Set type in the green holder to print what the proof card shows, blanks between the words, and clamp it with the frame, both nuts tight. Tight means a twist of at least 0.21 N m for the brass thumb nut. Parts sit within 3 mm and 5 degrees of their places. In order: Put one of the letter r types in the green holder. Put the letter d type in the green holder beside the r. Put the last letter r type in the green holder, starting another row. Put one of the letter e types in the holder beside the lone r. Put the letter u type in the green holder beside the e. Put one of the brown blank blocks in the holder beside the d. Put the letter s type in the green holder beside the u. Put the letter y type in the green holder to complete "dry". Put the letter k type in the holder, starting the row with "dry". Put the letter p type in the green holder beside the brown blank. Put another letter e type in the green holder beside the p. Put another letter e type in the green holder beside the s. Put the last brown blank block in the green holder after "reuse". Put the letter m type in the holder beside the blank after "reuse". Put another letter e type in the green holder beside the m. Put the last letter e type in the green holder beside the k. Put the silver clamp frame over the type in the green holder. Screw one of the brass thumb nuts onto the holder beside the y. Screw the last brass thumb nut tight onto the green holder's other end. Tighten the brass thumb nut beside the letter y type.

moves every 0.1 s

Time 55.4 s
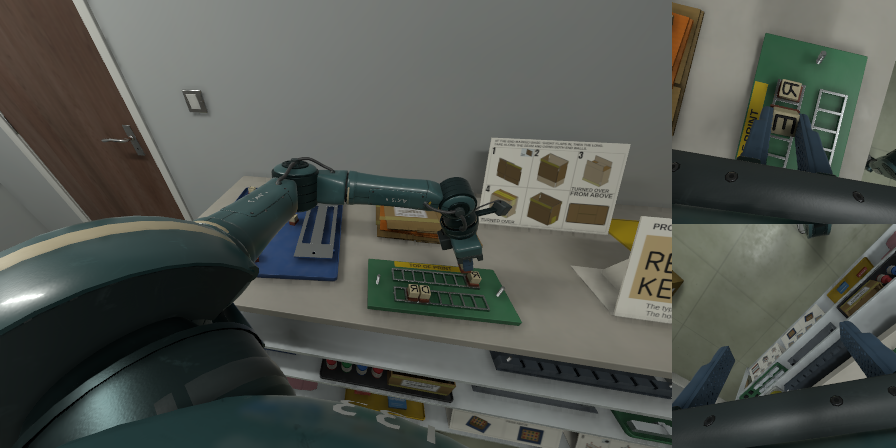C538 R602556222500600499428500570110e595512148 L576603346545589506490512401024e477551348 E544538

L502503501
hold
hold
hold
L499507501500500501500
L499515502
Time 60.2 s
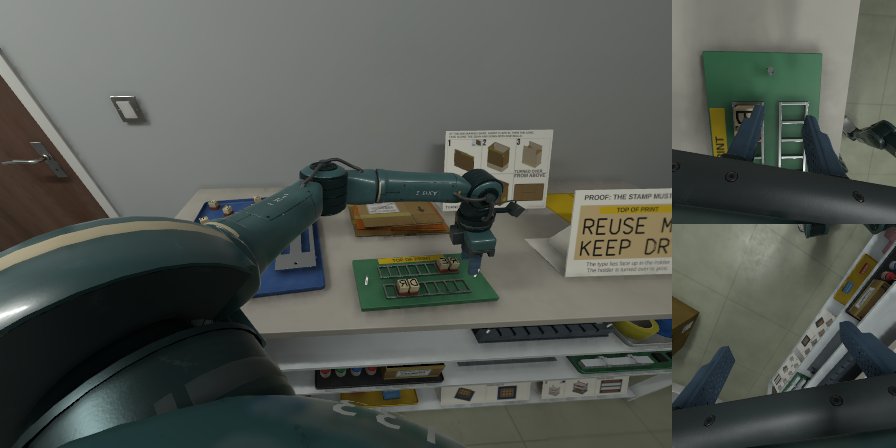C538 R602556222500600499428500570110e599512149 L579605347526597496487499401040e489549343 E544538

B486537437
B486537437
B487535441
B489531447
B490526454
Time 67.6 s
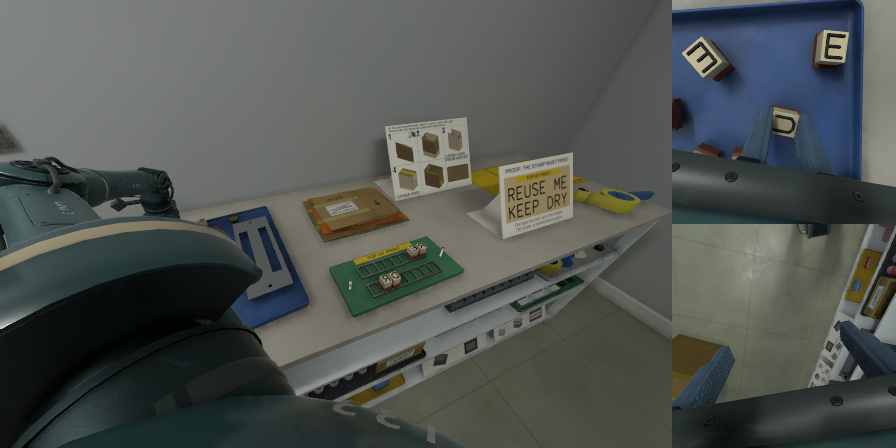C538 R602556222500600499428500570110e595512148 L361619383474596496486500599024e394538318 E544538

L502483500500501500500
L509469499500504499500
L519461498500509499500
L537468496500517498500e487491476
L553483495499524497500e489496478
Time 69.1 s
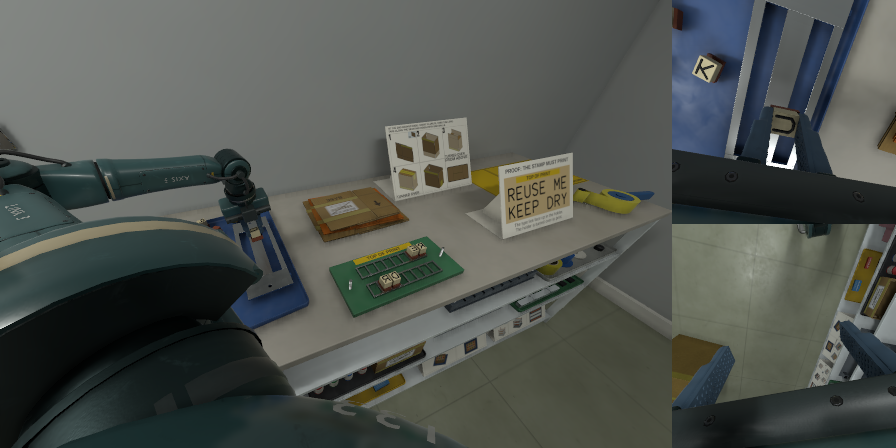C538 R602556222500600499428500570110e595512148 L440603375498599517590495544024e390535312 E544538

L565500496503529498500
L564501495503529499500
L565501494504529499500
L565499495506528499500
L566500494507528500500
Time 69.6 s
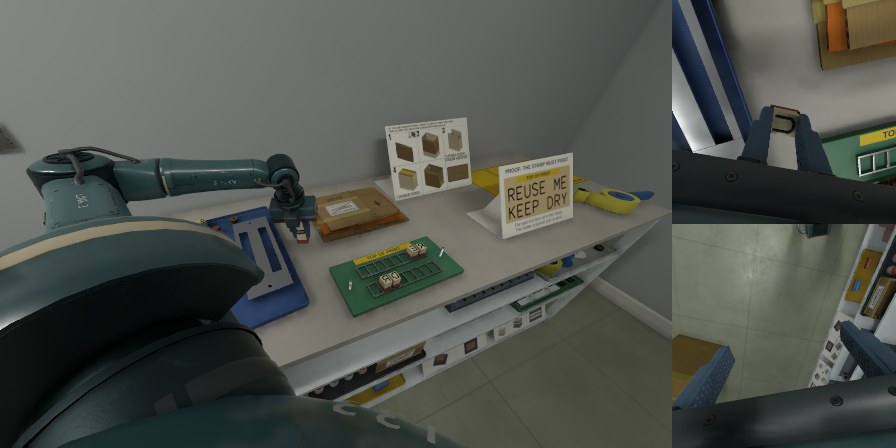C538 R602556222500600499428500570110e595512148 L470603373508597522600492497024e401539327 E544538

L566501493507528500500
L564500494507528501500
L562498495508528501500e538508527
L563498494509529500500e540506524
L562498493509528500500
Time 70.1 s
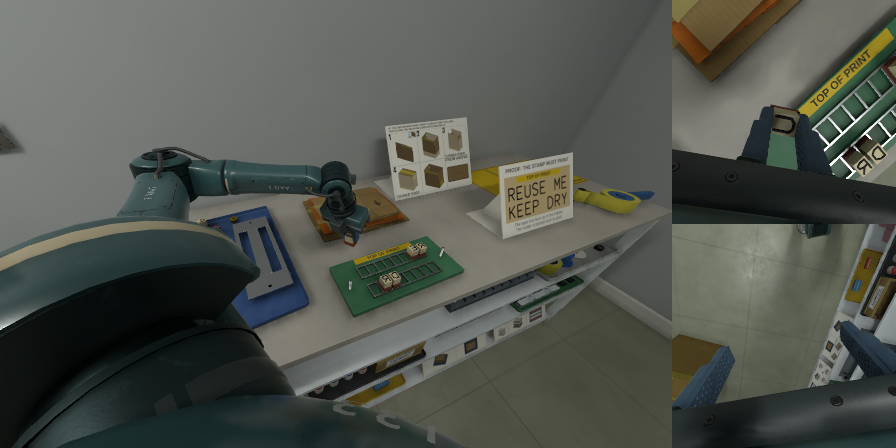C538 R602556222500600499428500570110e595512148 L505603371520594528585498447024e421544342 E544538

L562499493509527501500
L564499494509528501500
L563500495508527500500
L557500495508524500500
L540502497506518500500
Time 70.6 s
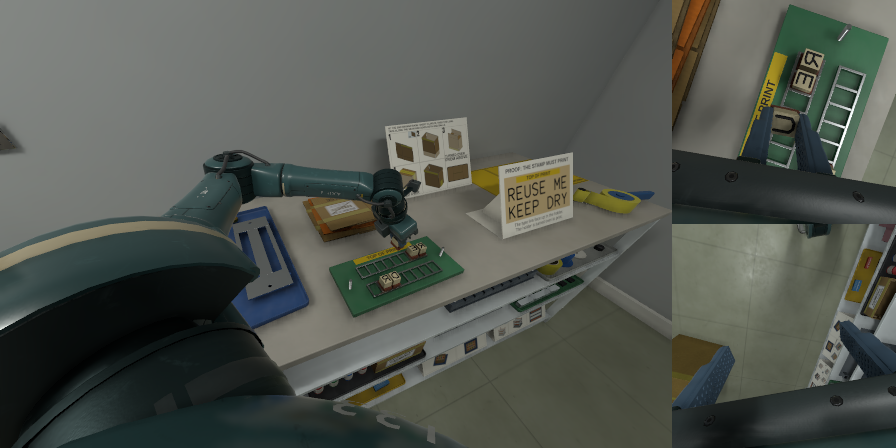C538 R602556222500600499428500570110e595512148 L538602367533590529550510414024e445548350 E544538

L523505498503511500500e516501502
L509505499e507498501
L503503500
L500502500500500500500
hold
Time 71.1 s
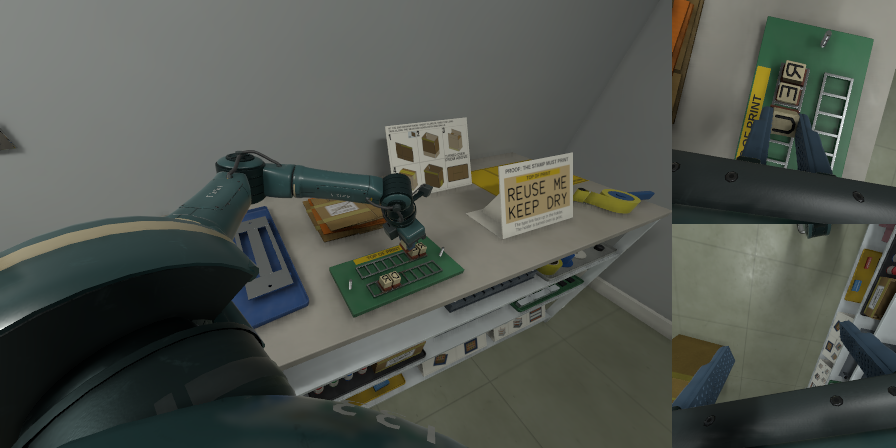C538 R602556222500600499428500570110e595512148 L544604367536589528541512410024e450548351 E544538

hold
hold
L499505500
L499511500501499499500
L500515501
L501515501
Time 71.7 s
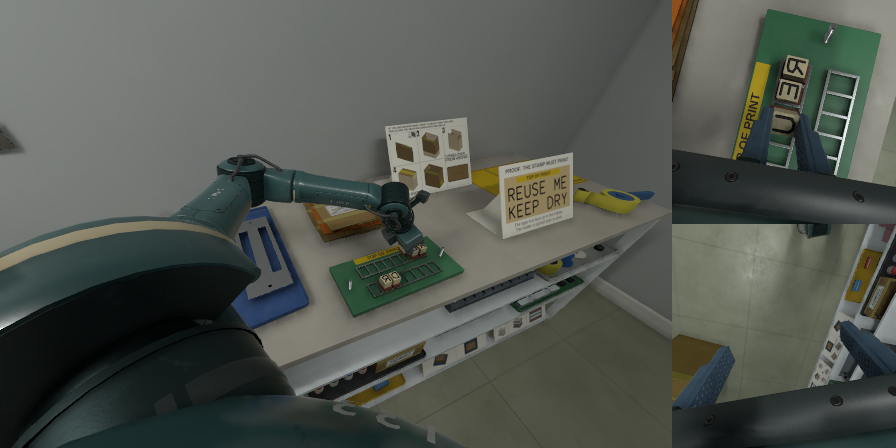C538 R602556222500600499428500570110e595512148 L544609367536588529542513410024e450549350 E544538

L502512502
L502510501
L501507500
L500506500
L499504497
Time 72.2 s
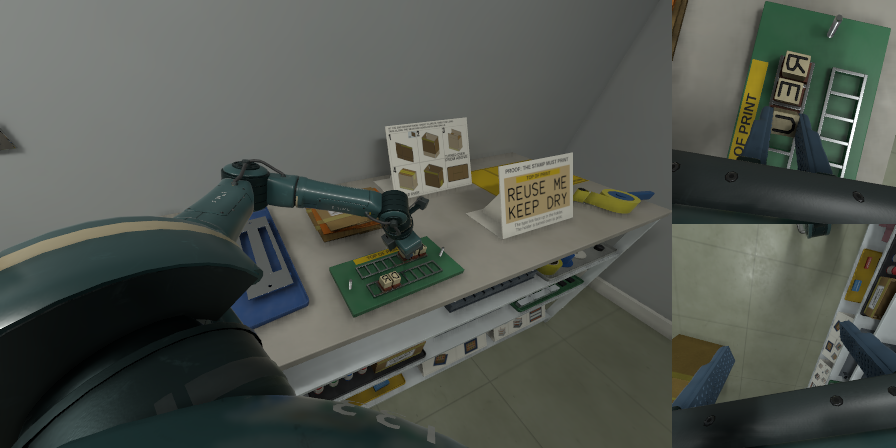C538 R602556222500600499428500570110e595512148 L545613367536588530542513410024e451552350 E544538

L497502495499500501500
L498503497494501504500
L499506499488501508500
L500507501485501510500
L500508502487501509500
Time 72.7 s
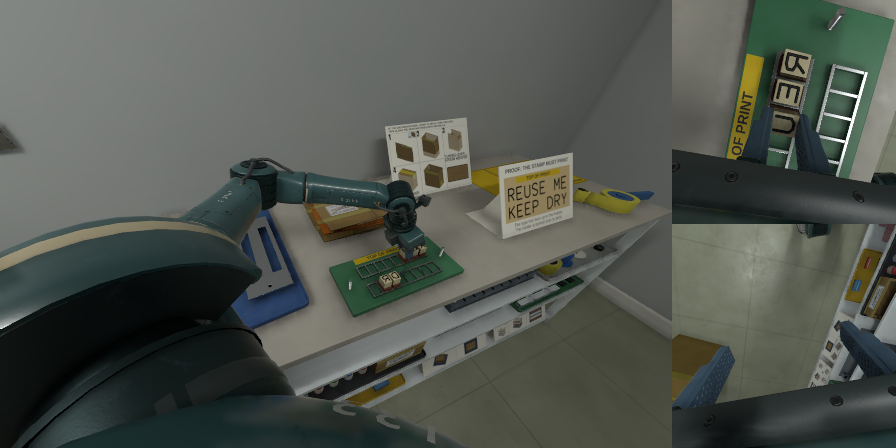C538 R602556222500600499428500570110e595512148 L545614368530594518540505408024e456551350 E544538

L499507502492500506500
L499502501497500502500
hold
hold
L499501500500500501516
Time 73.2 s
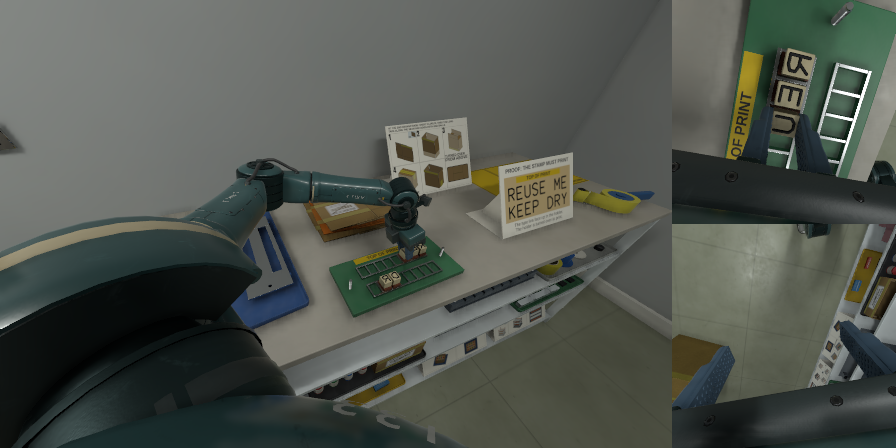C538 R602556222500600499428500570110e595512148 L545616368526596511539500408024e458552350 E544538

hold
L499500500500500500500
hold
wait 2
L501499500
L500492500
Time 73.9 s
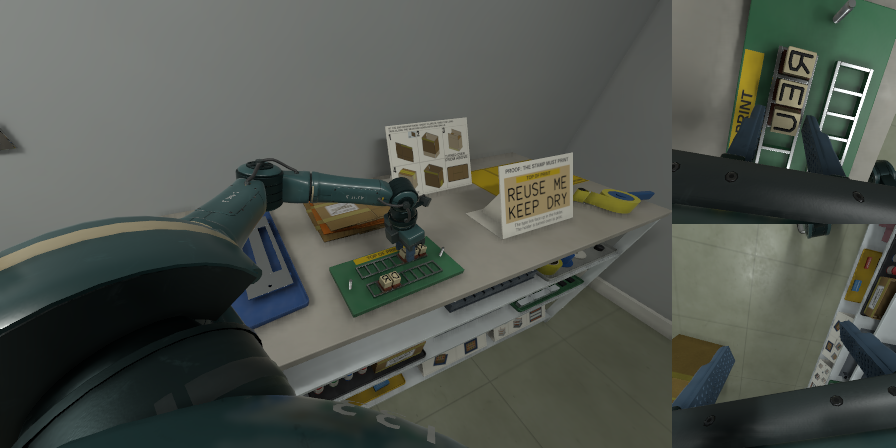C538 R602556222500600499428500570110e595512148 L545616368525596511539500408040e458552350 E544538

L497483499500499500500
L484476498499496501500
L469475496497493501500
L452484497496489502500
L440496497495486502500
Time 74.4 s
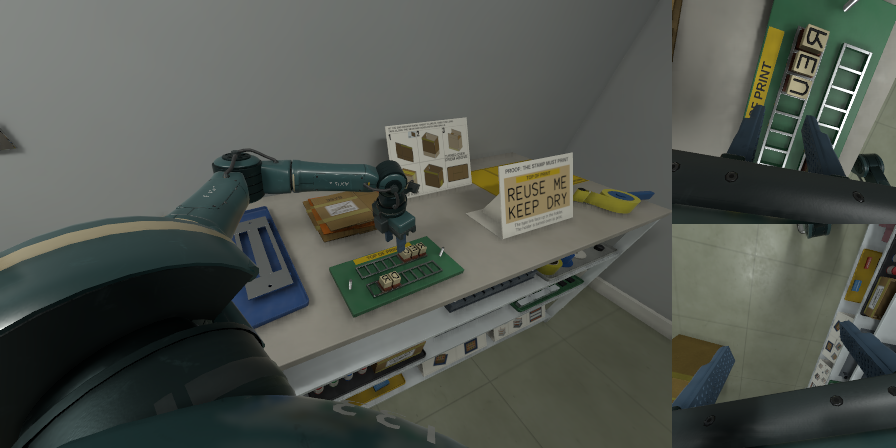C538 R602556222499600499428500570110e595512148 L533606367523597510548498412040e447547350 E544538

L434501496494484503500
L432502495494484503500
L433502494494484503500
L433502494494484503500
L434501494494485503500
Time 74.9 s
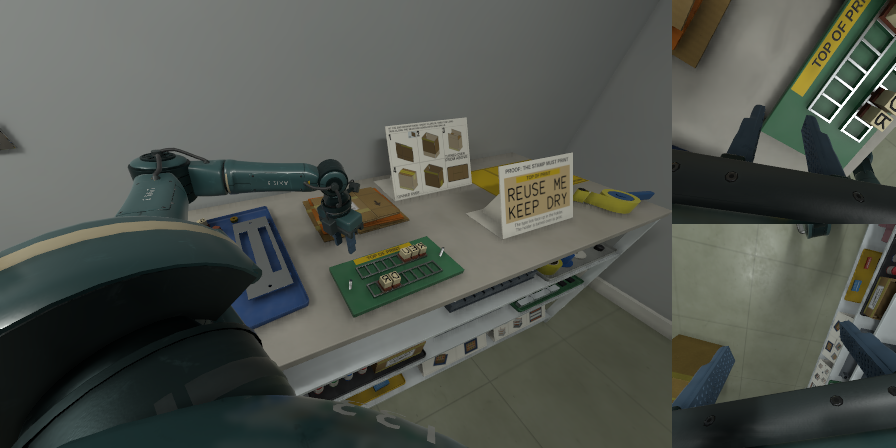C538 R602556222499600499428500570110e595512148 L498606364516599506571493430040e418544340 E544538

L434501494493485503500
L436501495494484503500
L436501496494484503500
L435500496494485503500e467489463
L434500496494485503500e470492461
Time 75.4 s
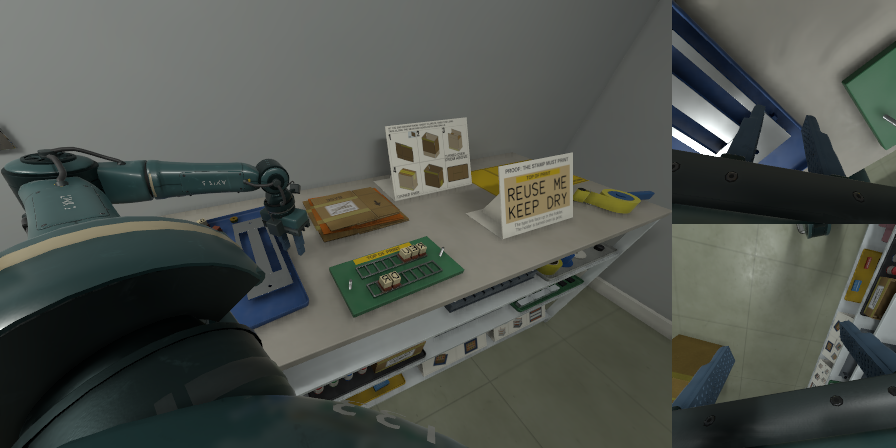C538 R602556222499600499428500570110e595512148 L463607362511599499589490455040e396537322 E544538

L436499496495484502500
L434499496494484503500
L433501496494484503500
L434502496494485503500e487495470
L434503496494485503500
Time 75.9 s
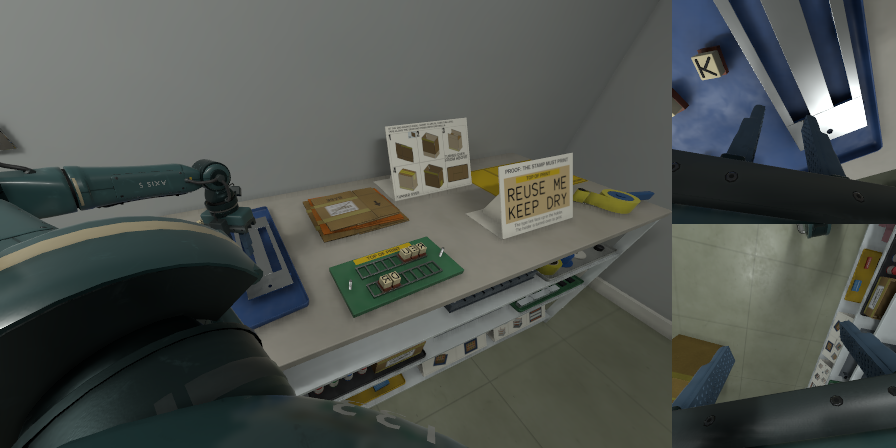C538 R602556222499600499428500570110e595512147 L428607359508599491598491483040e385533303 E544538

L436503496494485503500
L436502495495484503500
L434502495495484503500e496498486
L434501495494484503500
L435501496494485503500
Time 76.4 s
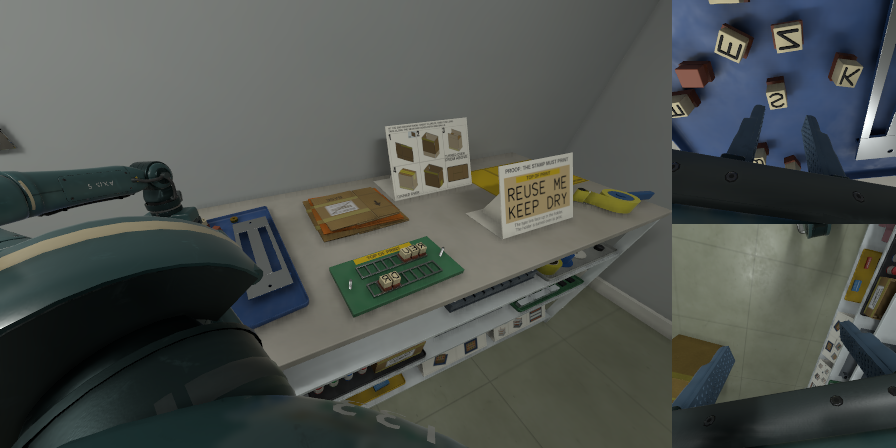C538 R602556222499600499428500570110e595512148 L393608357507598483599495512040e383531295 E544538

L438503496495486503500
L445506495496487503500
L463511497497491502500e502508509
L482515499498496502500e502509506
L494511501
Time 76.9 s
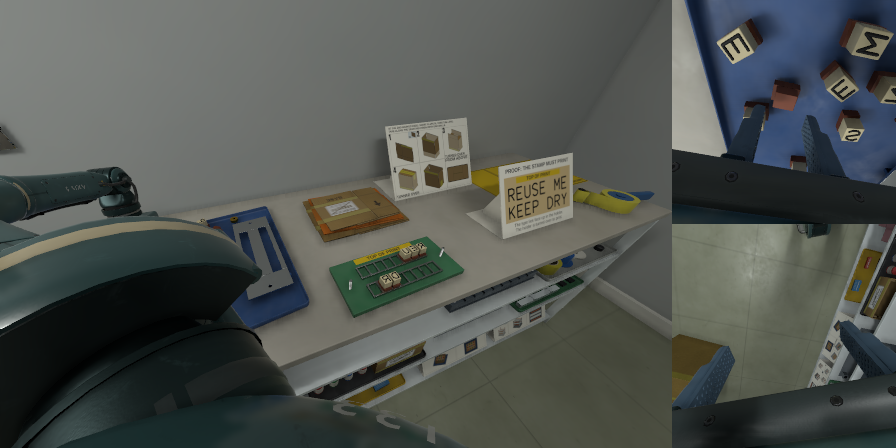C538 R602556222500600499428500570110e595512148 L370612355508597478595500531040e384533299 E544538

hold
hold
hold
L502504500
L502508499
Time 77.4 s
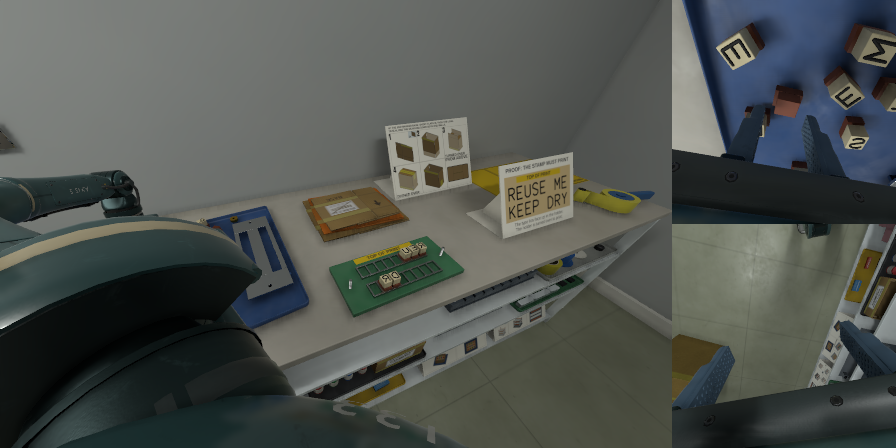C538 R602556222500600499428500570110e595511148 L370614355507597477595501531040e384534299 E544538

L503511499
L502512500
L502512500
L501510500
L500505500501501500500
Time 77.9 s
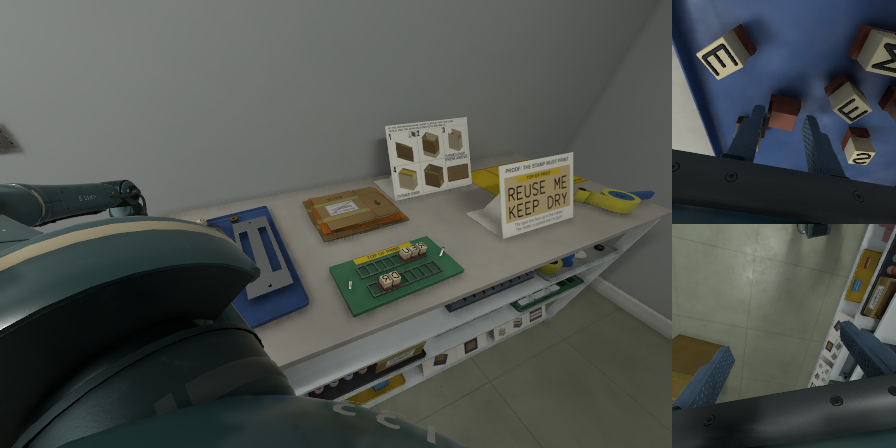C538 R602556222500600499428500570110e595511148 L370619354507597477595501531040e385535301 E544538

hold
L500500500500500500500
L500500500500500500471
hold
hold
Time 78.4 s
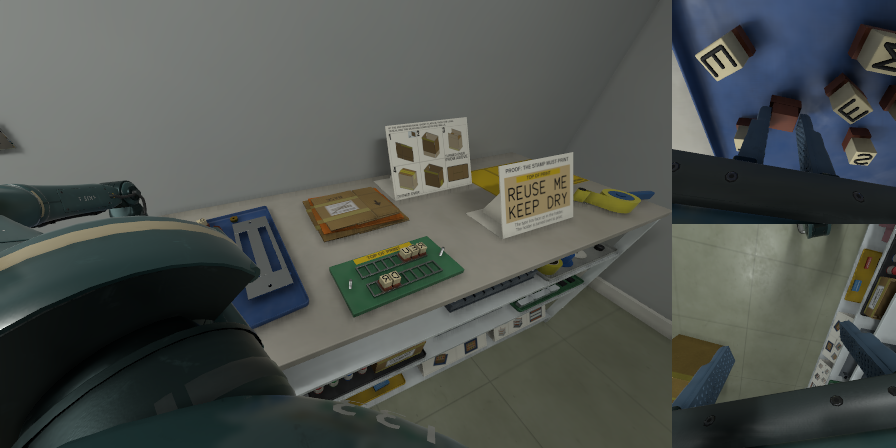C538 R602556222500600499428500570110e595511148 L370619354507597478595500530025e384535300 E544538

hold
hold
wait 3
L500492501
L501482502
L506470506500501500500
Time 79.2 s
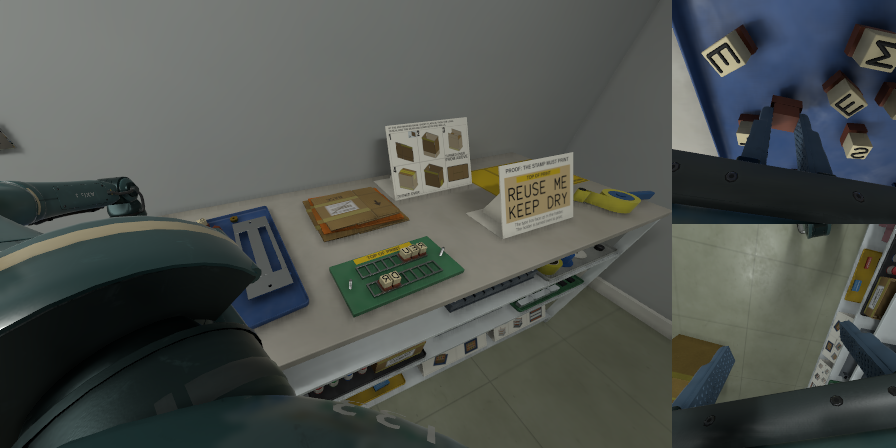C538 R602556222500600499428500570110e595511147 L370617355507597478595500530024e384534300 E544538

L514463512500504500500e500493499
L529471522500508501500
L542487530500511501500
L550500535500512502500
L551505536500512502500
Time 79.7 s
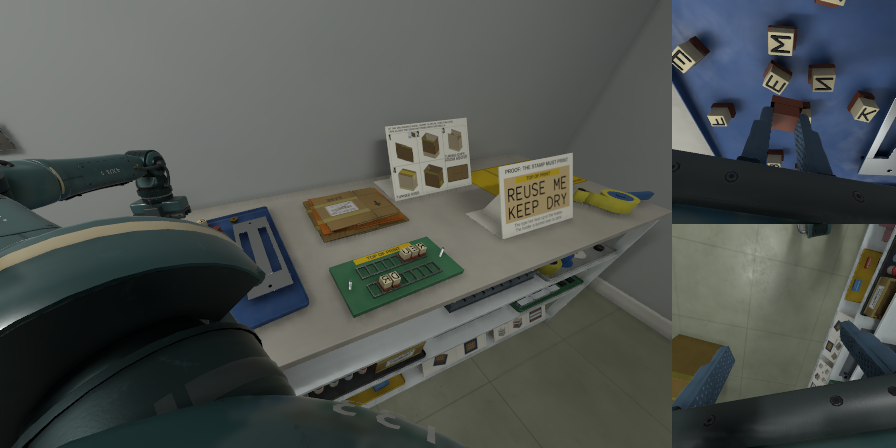C538 R602556222500600499428500570110e595512147 L387605367501598478599502516024e387532307 E544538

L551507536501513502500
L550508536501513502500
L551507536501512502500
L551506536501512501500
L550505535501513501500
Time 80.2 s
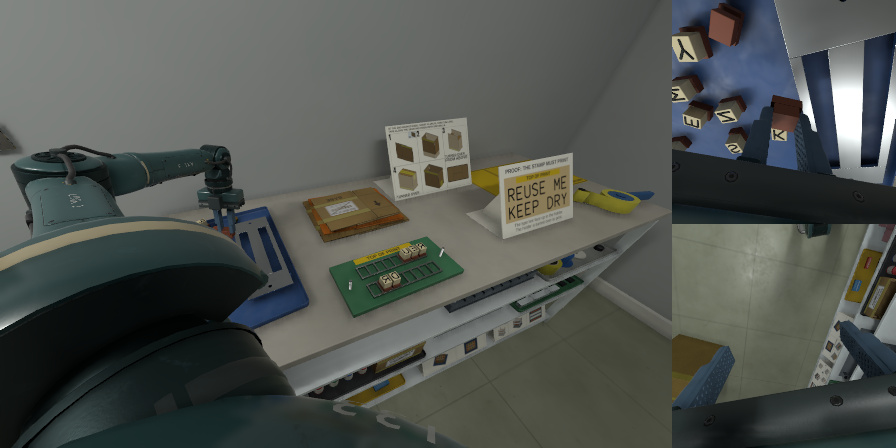C538 R602556222500600499428500570110e595512147 L414609386493598479600505493024e400538327 E544538

L551504535501513502500
L554504532501513502500
L555504526501513502500e541509528
L557503520501514502500
L560500514500515503500
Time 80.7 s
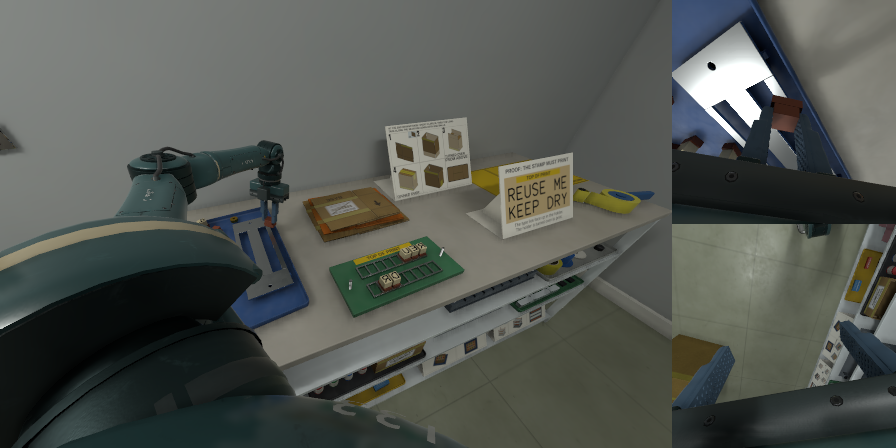C538 R602556222500600499428500570110e595512147 L443611401485597483595509469024e422545343 E544538

L560500504499515503500
L561498496499515503500
L559497485499515503500
L557496477499515503500
L553496471498513502500
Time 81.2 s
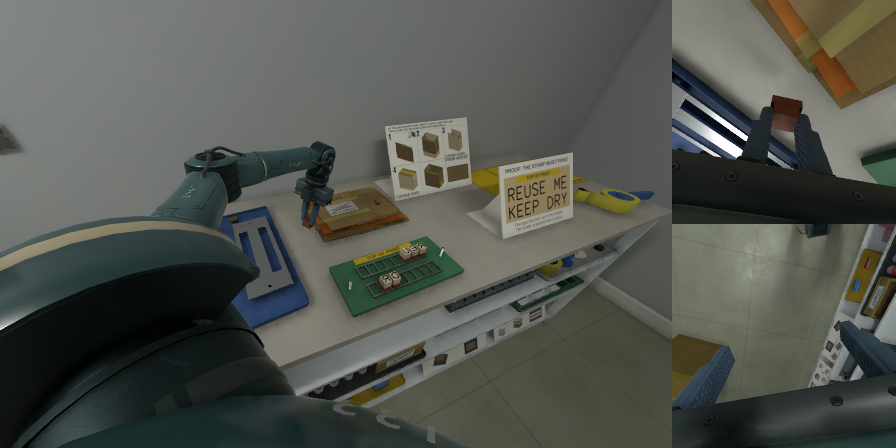C538 R602556222500600499428500570110e595512148 L471610399476596486583513446024e439546349 E544538

L551495467497512502500
L550494464497512503500
L549494463497512503500
L548494463497512503500
L547494462497512503500
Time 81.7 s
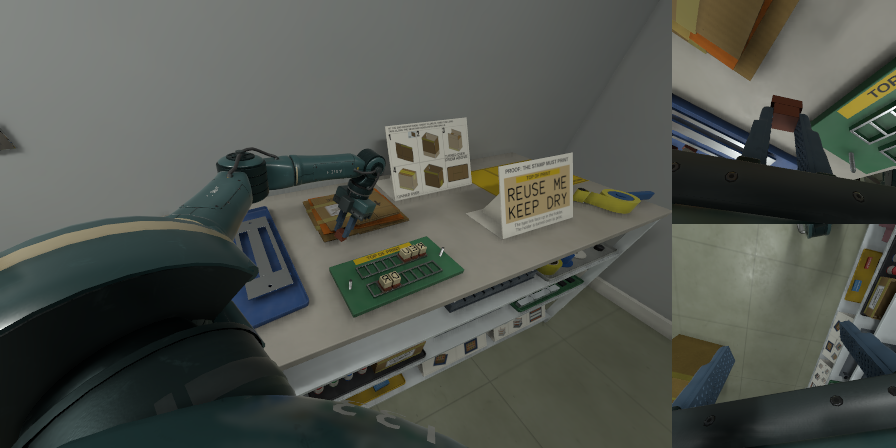C538 R602556222500600499428500570110e595512148 L501607379467594489566514427024e453547351 E544538

L547494462497512503500e536495500
L546495463497512503500e542488499
L546496464498512502500e545484497
L547496463498512502500e548485493
L546495465498511502500e549488489
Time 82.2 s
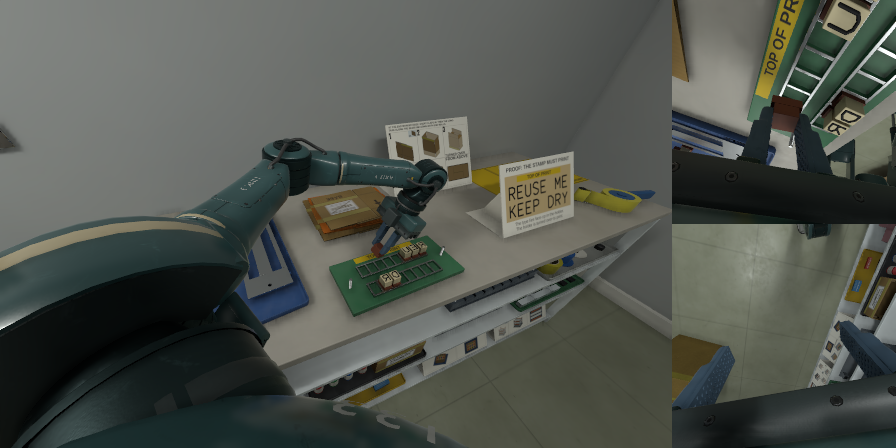C538 R602555222499600499428500570110e595511148 L526603359460592493547514413024e475541349 E544538

L542495468498510502500e546490486
Re500498499 L531499476498507502500e536492487
L518503486499504501500e522497491
L507505494499502500500e509501496
hold
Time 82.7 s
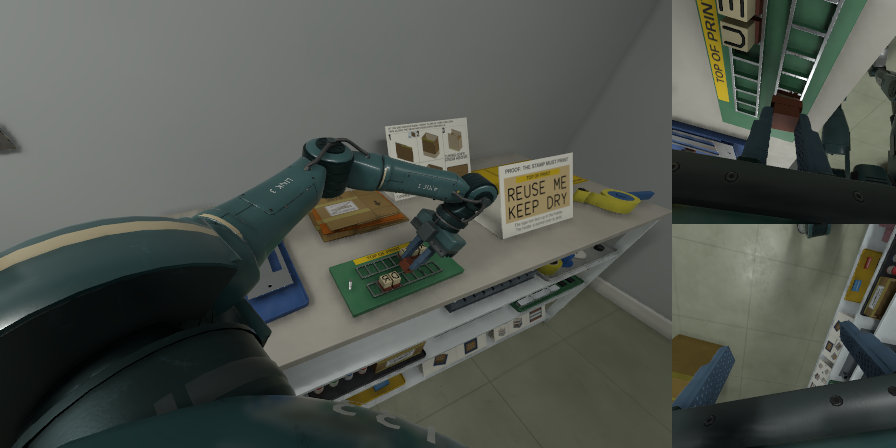C538 R602556222500600499428500570110e595511147 L540604348457590496537513408024e491539344 E544538

L500501501
hold
L500500500
hold
L500501500
L500506501
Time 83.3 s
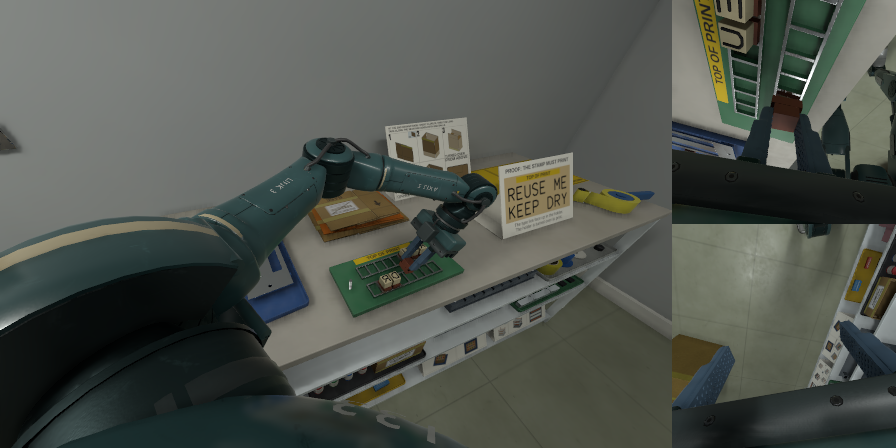C538 R602556222500600499428500570110e595511148 L540604348457590495537513408024e491539344 E544538

L499512501
L498515500500500501500
L498516500
L499513499
L499509499
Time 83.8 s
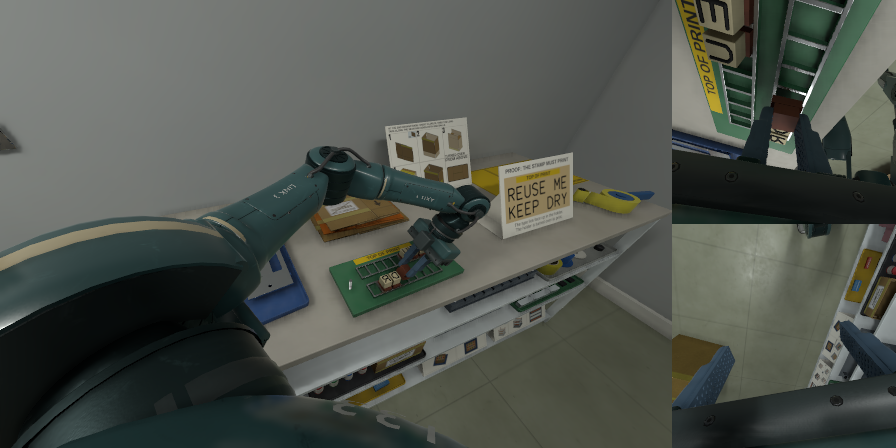C538 R602556222500600499428500570110e595511147 L539611348456590495537513408024e491543343 E544538

L499506499
L499504500
L502502499
L504502498500500499500
L502503498499500493500
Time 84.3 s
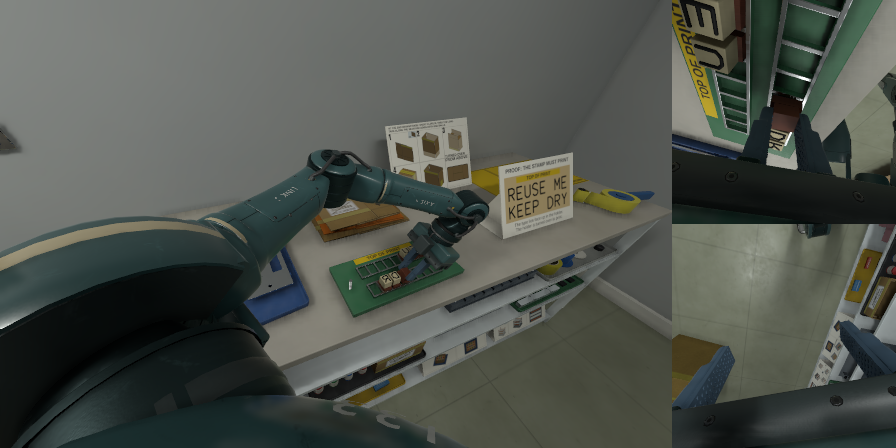C538 R602556222500600499428500570110e595511147 L539613348456590496537513408024e492544343 E544538

L499505499497499486500
L498506499496499483500
L498506499497499485500
L499503499498500491500
hold
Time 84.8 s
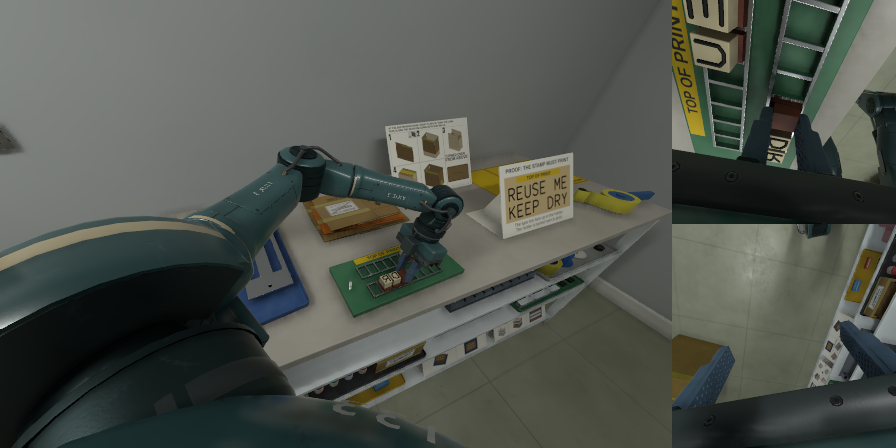C538 R602556222500600499428500570110e595511147 L538616348478597492539501408024e478544348 E544538

hold
hold
L500500499499500500516
hold
L500500499
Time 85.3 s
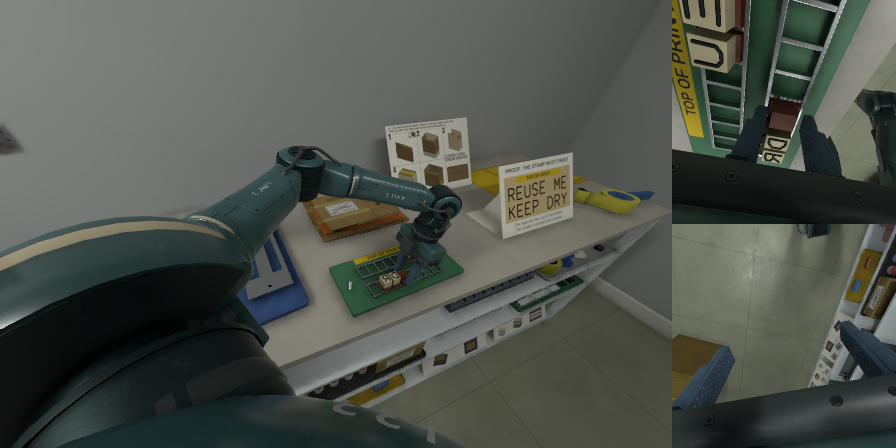C538 R602556222500600499428500570110e595511148 L538616348478597491539500408039e478544348 E544538

hold
hold
hold
L500495500
L500487500
L492479501502495500500
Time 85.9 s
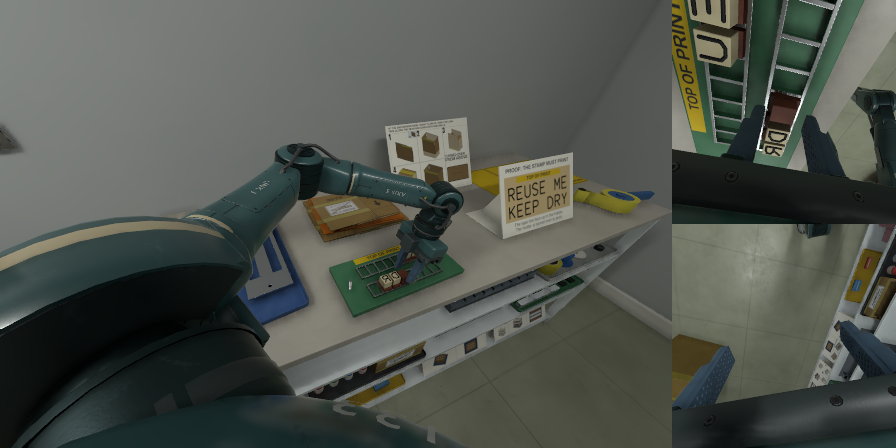C538 R602556222500600499428500570110e595511147 L538613347478597490539500408040e478543348 E544538

L478475503503486501500
L461480504505476501500
L446491503506466501500
L437500503507461501500
L433502504508458501500
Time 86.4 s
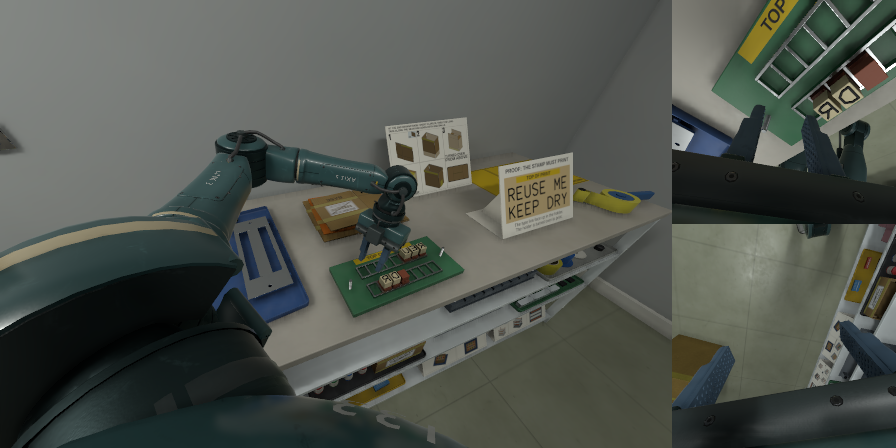C538 R602556222499600499428500570110e595511147 L513606349483598491581509442040e453539351 E544538

L435501504508459501500
L435499504507458501500
L437499504507459501500
L436499504507458501500
L436500504506459501500
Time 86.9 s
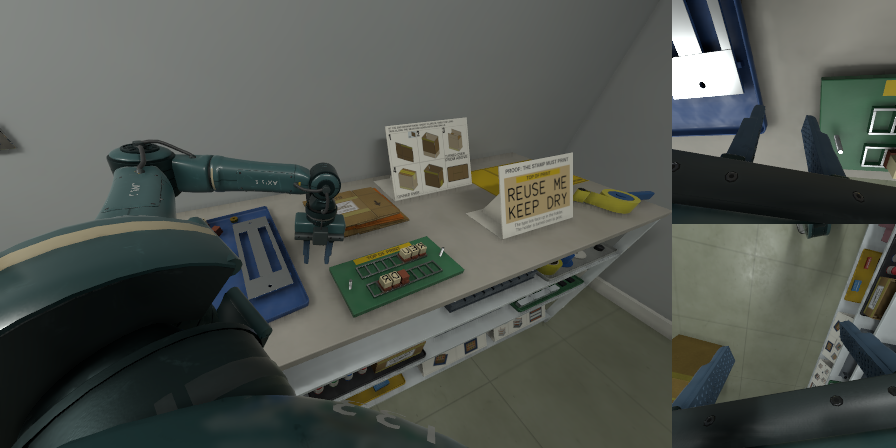C538 R602556222499600499428500570110e595511147 L478605350489599493598512516040e416540340 E544538

L436501504505459501500
L435502505505458501500
L436502506505458501500e458506450
L436501505504459501500e464508449
L435501504504458500500e470508448
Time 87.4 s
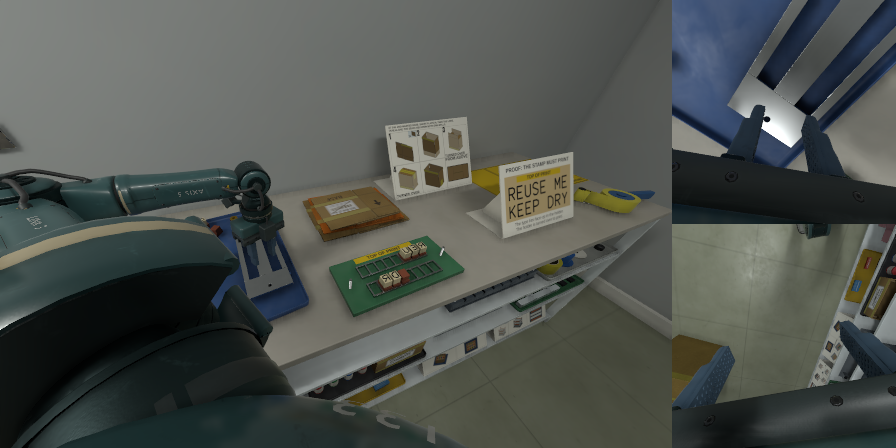C538 R602556222499600499428500570110e595511148 L445606353493600495559508581040e391542314 E544538

L436502504504459500500e476506450
L434503504503458500500e482506454
L434503504503459499500e487506458
L435503505503459499500e490505462
L438504505503460499500e494505471
